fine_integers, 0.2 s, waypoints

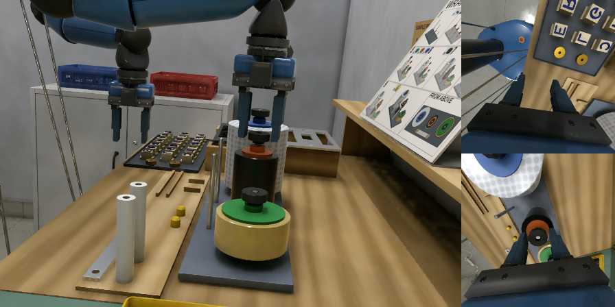R 536 -144 169, 0 0 -100, 98 -19 0, 44. L 247 106 83, -1 1 -100, 99 10 -1, 52. Base. Camera 525 -860 303, -5 97 -24, 99 7 8
53584,-14444,16887,-24196,-20028,-6,4414,24668,10568,8314,-21015,-23230,6,5215,0,0,0

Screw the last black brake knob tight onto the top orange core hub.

53602,-14443,16926,-19224,-24836,-3,4413,24662,10557,8341,-21031,-23194,13,5215,-6,-16,-1
